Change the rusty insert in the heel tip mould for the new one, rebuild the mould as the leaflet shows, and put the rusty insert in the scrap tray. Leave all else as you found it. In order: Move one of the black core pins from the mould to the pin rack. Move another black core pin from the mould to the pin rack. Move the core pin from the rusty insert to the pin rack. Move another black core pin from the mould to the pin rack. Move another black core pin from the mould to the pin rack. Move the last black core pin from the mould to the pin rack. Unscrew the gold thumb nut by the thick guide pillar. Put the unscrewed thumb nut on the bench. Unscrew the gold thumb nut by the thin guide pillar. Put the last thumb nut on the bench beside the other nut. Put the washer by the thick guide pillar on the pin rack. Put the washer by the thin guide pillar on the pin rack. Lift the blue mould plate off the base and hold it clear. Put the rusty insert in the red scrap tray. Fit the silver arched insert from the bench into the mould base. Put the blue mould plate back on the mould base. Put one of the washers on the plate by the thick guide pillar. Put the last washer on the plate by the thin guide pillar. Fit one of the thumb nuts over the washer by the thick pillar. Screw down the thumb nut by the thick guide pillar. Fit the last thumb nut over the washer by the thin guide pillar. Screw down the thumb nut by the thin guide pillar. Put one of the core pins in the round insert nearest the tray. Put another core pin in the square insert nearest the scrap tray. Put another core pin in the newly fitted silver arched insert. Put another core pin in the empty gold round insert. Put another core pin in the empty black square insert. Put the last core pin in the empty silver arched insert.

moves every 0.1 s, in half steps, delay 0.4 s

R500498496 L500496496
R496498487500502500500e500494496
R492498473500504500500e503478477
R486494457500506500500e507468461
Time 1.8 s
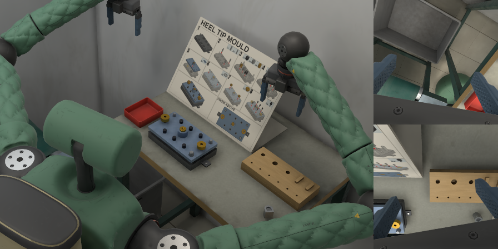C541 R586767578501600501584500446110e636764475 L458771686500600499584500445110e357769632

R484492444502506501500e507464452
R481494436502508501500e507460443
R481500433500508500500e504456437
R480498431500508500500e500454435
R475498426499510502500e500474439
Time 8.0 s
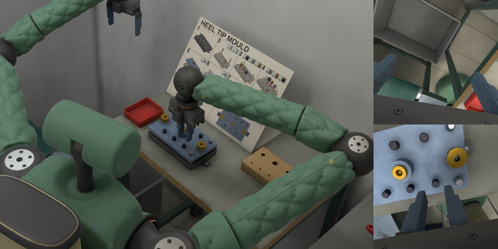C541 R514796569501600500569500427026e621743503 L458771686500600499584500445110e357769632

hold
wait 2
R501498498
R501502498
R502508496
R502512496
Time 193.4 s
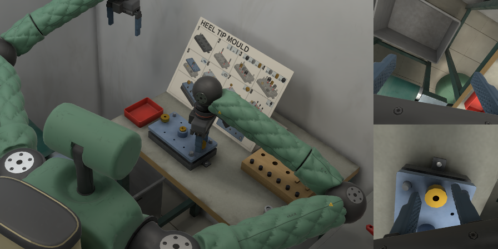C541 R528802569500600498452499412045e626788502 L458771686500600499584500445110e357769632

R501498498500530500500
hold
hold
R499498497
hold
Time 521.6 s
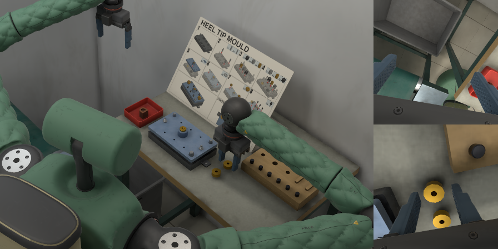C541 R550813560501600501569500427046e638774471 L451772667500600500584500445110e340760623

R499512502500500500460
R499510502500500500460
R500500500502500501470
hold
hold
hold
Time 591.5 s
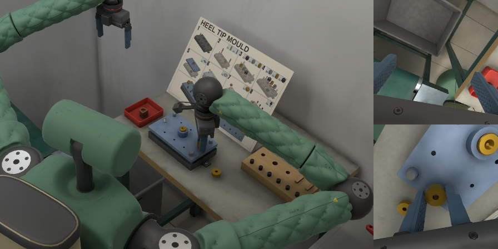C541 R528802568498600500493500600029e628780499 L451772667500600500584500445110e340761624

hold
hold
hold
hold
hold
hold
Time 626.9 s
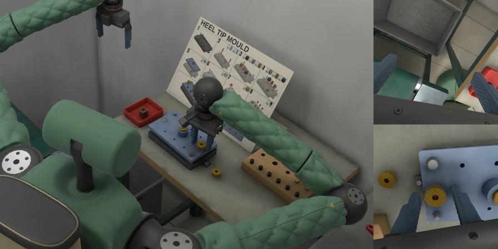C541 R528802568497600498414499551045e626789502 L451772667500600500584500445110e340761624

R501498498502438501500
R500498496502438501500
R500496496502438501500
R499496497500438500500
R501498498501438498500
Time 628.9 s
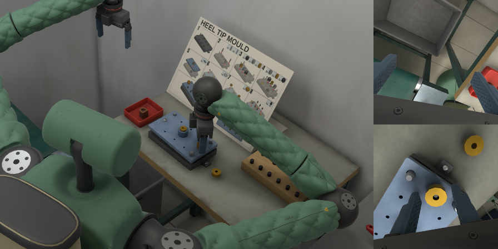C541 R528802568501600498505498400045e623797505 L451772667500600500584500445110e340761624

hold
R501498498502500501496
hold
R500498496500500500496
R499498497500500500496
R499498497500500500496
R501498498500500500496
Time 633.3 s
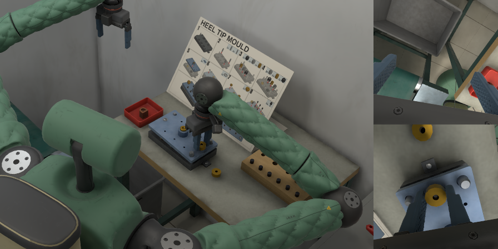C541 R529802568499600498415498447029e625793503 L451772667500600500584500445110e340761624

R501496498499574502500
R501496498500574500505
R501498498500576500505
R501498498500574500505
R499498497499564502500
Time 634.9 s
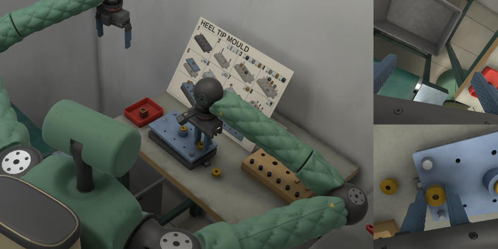C541 R528802568497600499432499574027e627788501 L451772667500600500584500445110e340761624

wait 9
R499496497500500500496
hold
hold
R502498496500500500496
hold
R499498497502500501496
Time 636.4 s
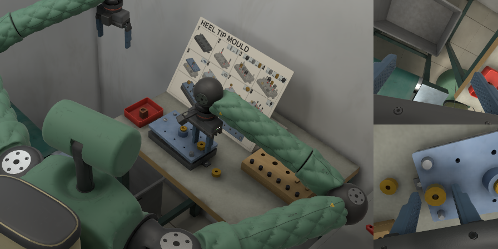C541 R528802568498600499432499573041e627788501 L451772667500600500584500445110e340761624

R499498497
R501498498500500500496
hold
R499496497500500500496
hold
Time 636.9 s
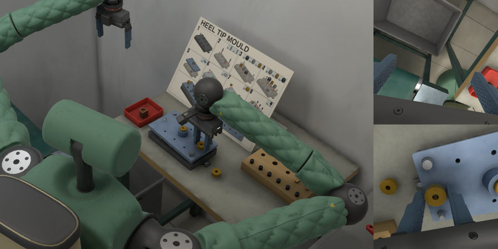C541 R528802568497600499432499573033e627788501 L451772667500600500584500445110e340761624

R499496497500500500496
hold
R499496497500498500496
hold
hold
R502496496502500501505
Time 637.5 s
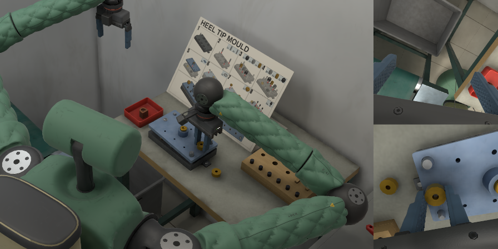C541 R529802568498600499432499573027e627788501 L451772667500600500584500445110e340761624

hold
hold
R499496497
R499496497500500500500
hold
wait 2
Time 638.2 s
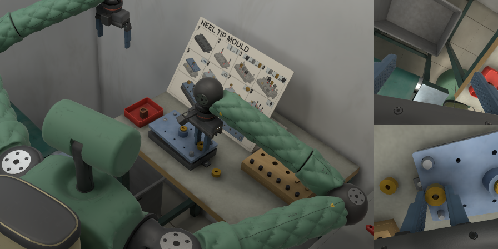C541 R529802568498600499432499573027e627788501 L451772667500600500584500445110e340761624

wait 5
R501496498500496500500
R501496498500484500500
R501496498500474500500
R501496498500468500500
R501496498502468501500
R502496496502468501500
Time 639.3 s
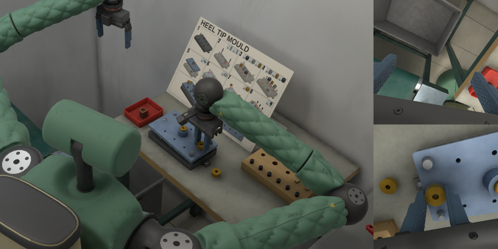C541 R529802568498600499431499572027e627788501 L451772667500600500584500445110e340761624

R502496496502468501500
R500496496502468501500
R499496497502468501500
R499496497500468500500
R500496496500468500500
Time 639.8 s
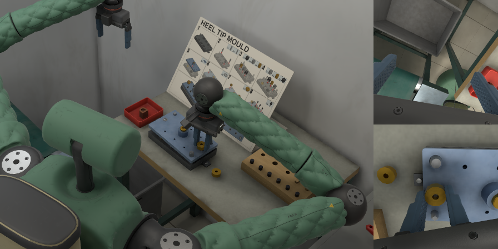C541 R529802568498600499413499549027e626789501 L451772667500600500584500445110e340761624

R500496496502470501500
R502496496502470501500
R501496498500468500500
R501496498500468500500
R501496498502470501500
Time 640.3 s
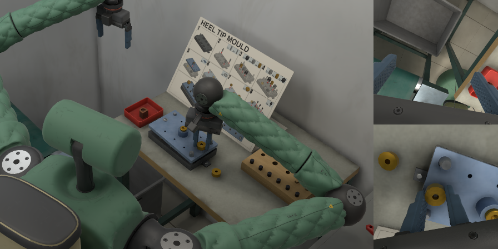C541 R529802568498600499402499521027e626790502 L451772667500600500584500445110e340761624

R501496498502470501500
R499496497502468501500
R499496497500472500500
hold
R499496497500496500500
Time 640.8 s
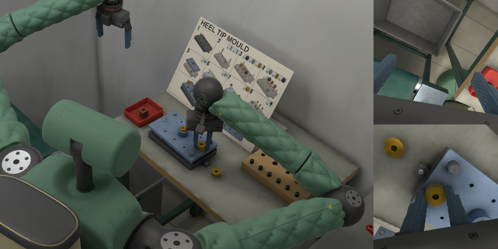C541 R529802568499600499400498493027e626792502 L451772667500600500584500445110e340761624

hold
hold
R499496497502488501500
R499496497502460501500
R499496497502434501500
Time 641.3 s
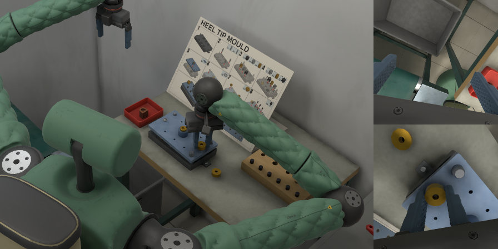C541 R529802568499600499402499478027e625792503 L451772667500600500584500445110e340761624

R501496498502424501500
R501496498503426499500
R501496498503426499500
R501496498502424501500
R501496498502424501500
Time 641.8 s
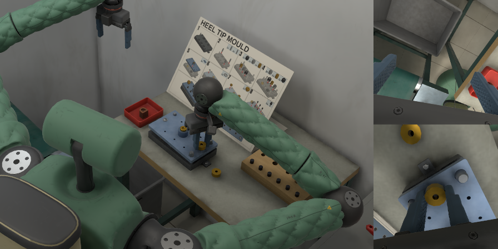C541 R528802568499600499416499446027e625794503 L451772667500600500584500445110e340761624

R501496498504424502500
R501496498504424502500
R501496498503424499500
R502496496503424499500
R501496498503426499500
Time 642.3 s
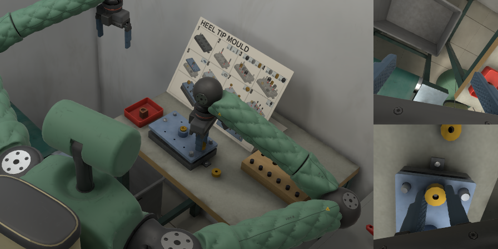C541 R528802568500600499469499405027e624796504 L451772667500600500584500445110e340761624

R501496498502426501500
R501496498504424502500
R500496496504436502500
R500498496502462501500
hold
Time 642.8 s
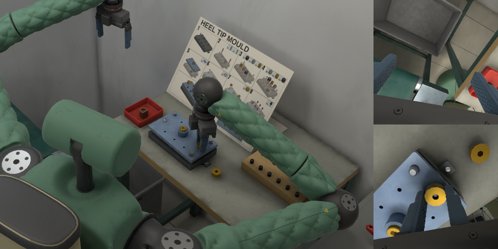C541 R528802568500600500538500407027e623798505 L451772667500600500584500445110e340761624

hold
hold
R499496497
Re504490497
R501498498e497506501
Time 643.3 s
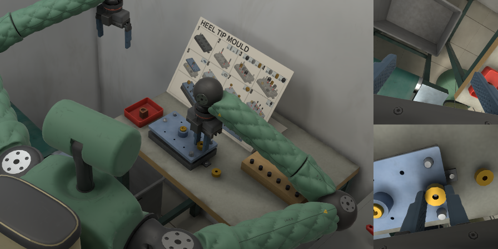C541 R528802568499600501568501427027e623799505 L451772667500600500584500445110e340761624

hold
hold
hold
hold
hold
hold
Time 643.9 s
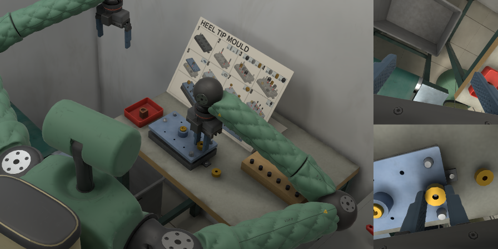C541 R528802568499600501568501427027e623799505 L451772667500600500584500445110e340760623

hold
hold
hold
hold
hold
R500498496
hold
R500498496500500500500
hold
hold
R499498497500500500515
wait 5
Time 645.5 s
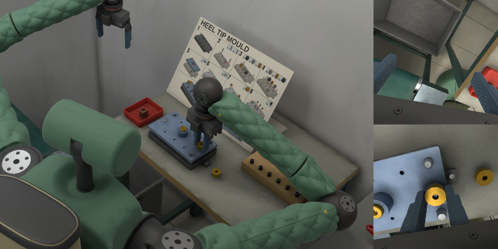C541 R528802568499600500568501427042e623799505 L451772667500600500584500445110e340760624

R502496496
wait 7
Re503494499
Re511470492
Re515452485
Re515442483
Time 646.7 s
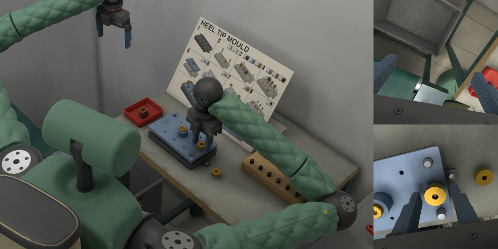C541 R528802568499600500568501427042e623799505 L451772667500600500584500445110e340760624

Re515442483
Re513448484 Le509504505
Re509446487
Le506498505
hold
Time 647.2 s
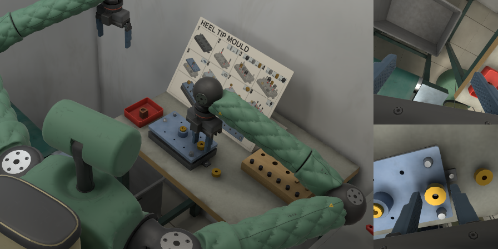C541 R528802568499600500568501427042e627786501 L451773667500600500584500445110e340761624

hold
hold
hold
hold
R500498500501500498495e498494504
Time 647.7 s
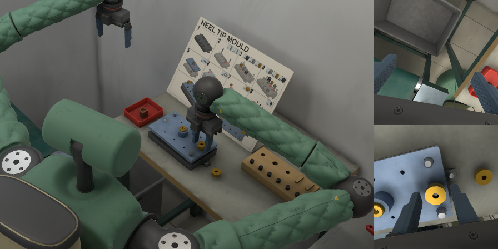C541 R528802568499600500568501427042e629778498 L451772667500600500584500445110e340761624

R500500500502498496500e499482502
R500500500502498496494
R501498498501500498494
hold
R502498496500500500494
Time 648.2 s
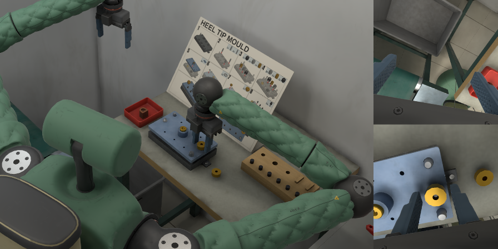C541 R528802568500600501569500427037e628775498 L451772667500600500584500445110e340760623

hold
R499498497500500500494
hold
hold
hold
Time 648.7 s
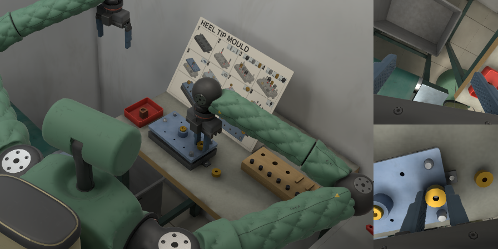C541 R528803568501600501569500427027e628774498 L451772667500600500584500445110e340760623

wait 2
R499498497502486501500e502484496
R499498497502470501500e502468492 Le511508506
R499498497500454500500
R499498497500442500500
R499498497500434500500e498514504
R499498497500432500500e499506502 Le509502505
R501496498500434500500e500480496
R502496496500434500500e501476494 Le507494504
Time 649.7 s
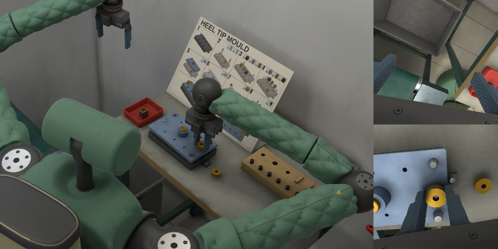C541 R528803568501600501585500447027e629771497 L451773667500600500584500445110e340761624

R502496496500432500500
R502496496500436500500
R502496496500448500500
R502496496500462500500e500508504
R502496496500478500500 Le508502506
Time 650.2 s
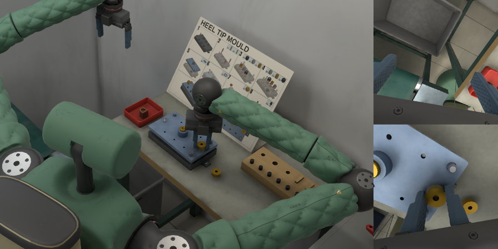C541 R528802568500600502600500505027e629768496 L451772667500600500584500445110e340761623

hold
hold
hold
R502496496500502500517
hold
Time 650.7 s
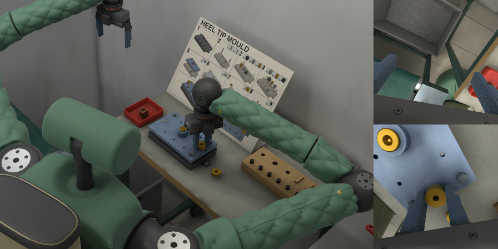C541 R528802568499600502592500540027e629769497 L451772667500600500584500445110e340761624

hold
hold
hold
hold
hold
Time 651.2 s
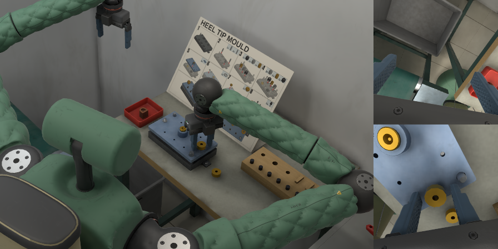C541 R528802568499600502592500539044e629769496 L451772667500600500584500445110e340760624

R501496498
R501492498
R500486496
R500482496
R503478495500510500500
R506474492500522500505
R512476486500528500500
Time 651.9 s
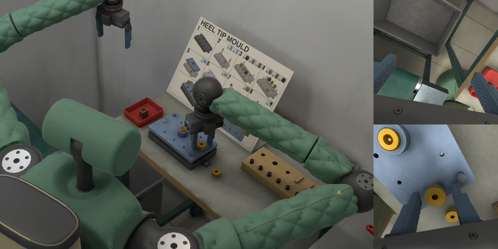C541 R528801568499600502592500539044e629769496 L451772667500600500584500445110e340760624

R516480479500532500500e509486478
R517488473499534502497
R516492470499536502500
R517496473500534500500
R517498473500534500500
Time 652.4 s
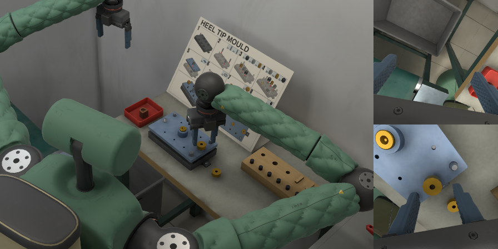C541 R530796566500600502598500521049e630765493 L451772667500600500584500445110e340760624

R518498471500534500500
R518498469500536500500e510496467
R519500472500534500500
R519504472500534500500
R517506473500534500500
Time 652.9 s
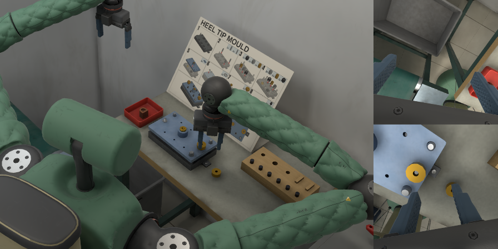C541 R534795559500600502599501489046e634763484 L451772667500600500584500445110e340760624

R515510476500536500500
R511518483500534500500
R508524489499534502500e504510484
R505528494499534502500
R504530497500534500500
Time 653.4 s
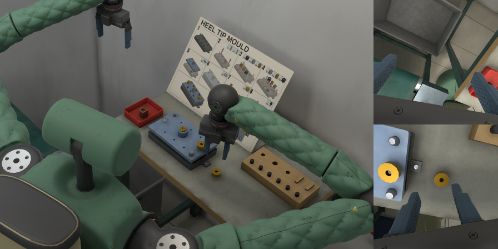C541 R539797552500600502591500458046e636763475 L451772667500600500584500445110e340760624

R500528500500530500500
R500530500500526500500
R501530498500516500500
R502528496
R502522496
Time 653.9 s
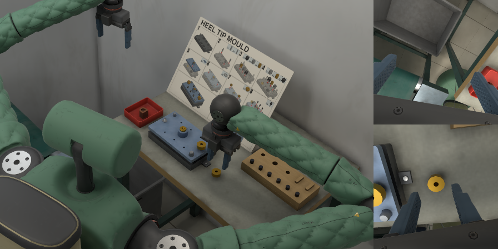C541 R540805551500600501574501432046e637765472 L451772667500600500584500445110e340761624

R500516496
R500510496
R500504496
hold
hold
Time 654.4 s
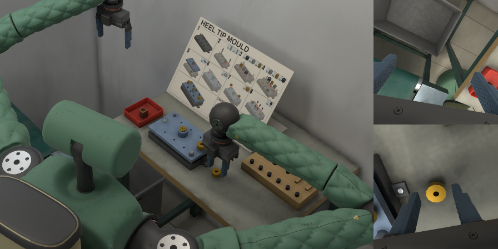C541 R540812551500600501569500427046e638769472 L451772667500600500584500445110e340761624

R499504497500500500493
R497508496500500500460e499502506
R497506496500500500460 Le507498504
R499500497500500500460e498502504
R499502497500500500490
R499502497500500500490
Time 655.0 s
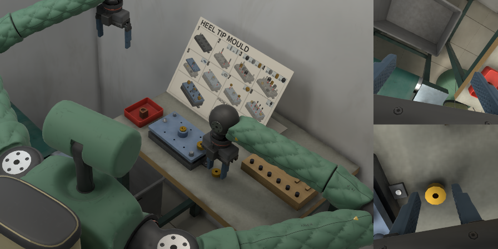C541 R540814551500600501569500427046e638770472 L451772667500600500584500445110e340760624

R499502497500500500490
hold
hold
hold
hold
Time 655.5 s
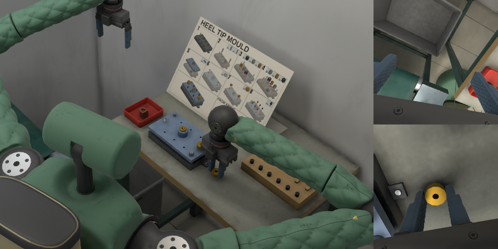C541 R540814551500600501569500427029e638769472 L451772667500600500584500445110e341761624

R499498497
R501492498
R501480498
R501466498
R502456496
R503446495
R502434496
R497428501e493464510
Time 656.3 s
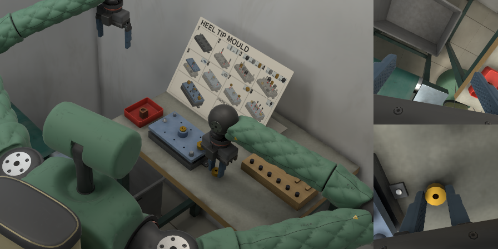C541 R540813551500600500569500427029e638769472 L451772667500600500584500445110e340761624

R478440525
R459456548
R445478566
R438492571e461488601
R436496570
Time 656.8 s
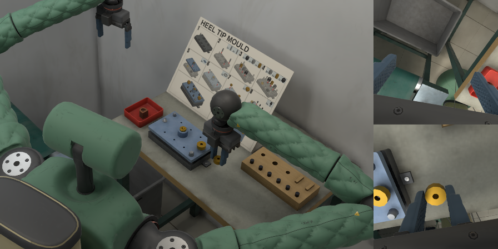C541 R540796552500600501569500427029e636759476 L451772667500600500584500445110e341762624

R436494570
R437496569
R438496567e449494584
R438496567
R439496565
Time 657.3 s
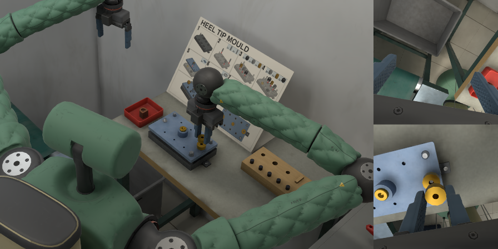C541 R524792570501600500569499427029e625755501 L451772667500600500584500445110e341761624

R442498560
R447500554503500499500
R454502548
R464508540e463504544
R476516524
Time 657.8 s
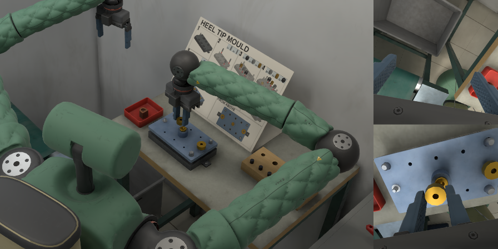C541 R508792589501600500569499427029e611752522 L451772667500600500584500445110e341761624

R488522510
R497520501
R501512498
hold
hold
